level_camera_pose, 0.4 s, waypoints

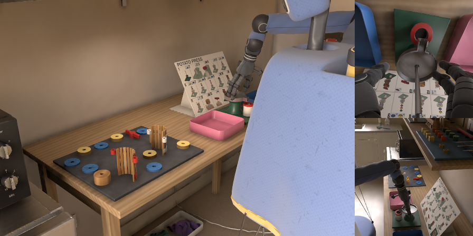R 312 520 1656, -20 96 17, -65 0 -76, 116, tips 0 -73 177, 15 72 178, -15 58 179. Base. Camera 645, 0 37 93, 100 0 0
R578630664480596517435500424116t500500500i500500500m500500500 B500500500

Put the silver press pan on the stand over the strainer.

R577631663480597517436500423142m500558480 B500500501
